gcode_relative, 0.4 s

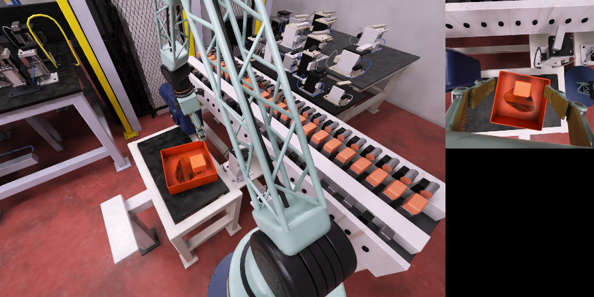R 716 -144 906, -3 -17 -98, -98 21 -1, 139. Base. Camera 44 166 1582, 54 -38 -75, -57 -82 0

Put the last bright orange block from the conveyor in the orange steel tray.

G91 G1 X27.2 Y-65.1 Z61.0 A0.0 B0.0 C2.1 S139.5
